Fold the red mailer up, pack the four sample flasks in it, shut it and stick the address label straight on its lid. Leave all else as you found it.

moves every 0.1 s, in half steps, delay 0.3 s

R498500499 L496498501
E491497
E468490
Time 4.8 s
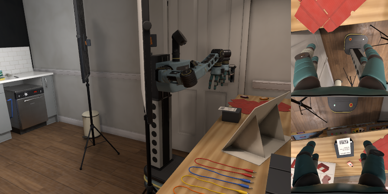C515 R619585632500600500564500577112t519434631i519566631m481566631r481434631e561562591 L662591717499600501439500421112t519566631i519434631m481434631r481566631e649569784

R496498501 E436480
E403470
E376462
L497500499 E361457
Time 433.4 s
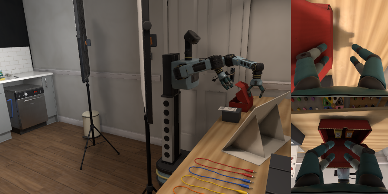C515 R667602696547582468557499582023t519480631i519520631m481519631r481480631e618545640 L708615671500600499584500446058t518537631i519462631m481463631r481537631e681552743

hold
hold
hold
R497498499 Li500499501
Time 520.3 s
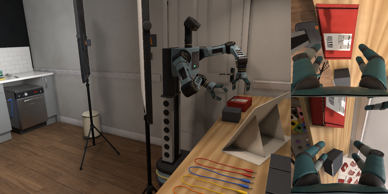C515 R643610667576551459544414474069t518457631i519542631m481542631r481458631e569586621 L684601684501600498580498440091t519554631i519447631m481446631r481554631e686525759

L498492504
hold
hold
hold
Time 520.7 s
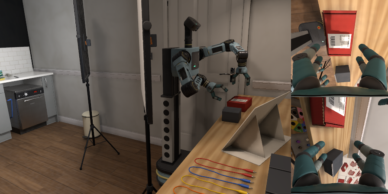C515 R643610667576551459544414474069t518457631i519543631m481543631r481458631e569586621 L684593686500600498580499440092t519554631i519445631m481446631r481554631e685521762

hold
hold
R497498502
hold
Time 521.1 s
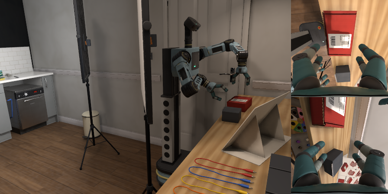C515 R643610667576551459544414474069t518457631i519543631m481543631r481458631e569586621 L684592687500600499580500440092t519554631i519445631m481446631r481554631e685521762

hold
hold
hold
hold
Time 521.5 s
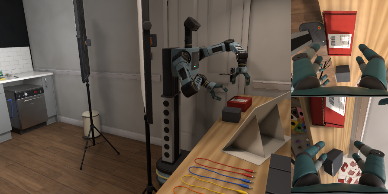C515 R643610667576551459544414474069t518457631i519543631m481543631r481458631e569586621 L684593687500600499580500440092t519554631i519445631m481446631r481554631e685521762

hold
hold
hold
hold
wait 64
done
